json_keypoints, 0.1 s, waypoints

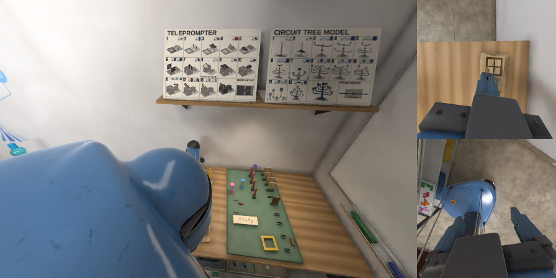R 227 -214 877, 0 0 -100, 0 -100 0, 94. L 277 756 906, -23 24 -94, 74 68 -1, 2. Base. Head 60 35. Camera 74 76 1641, 41 71 -57, 87 -50 0
{"right": {"points": [227.5, -214.1, 997.4, 227.3, -157.1, 877.4, 227.3, -271.1, 877.4]}, "left": {"points": [305.3, 727.2, 1019.5, 285.6, 763.6, 906.4, 269.2, 748.6, 906.5]}, "base": [0.0, 0.0, 0.000], "head": [1.049, 0.611]}

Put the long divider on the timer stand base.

{"right": {"points": [227.6, -214.0, 997.3, 227.4, -157.1, 877.3, 227.4, -271.1, 877.4]}, "left": {"points": [311.5, 762.1, 999.1, 287.9, 796.6, 886.1, 274.6, 781.3, 886.1]}, "base": [0.0, -0.1, 0.000], "head": [1.049, 0.619]}
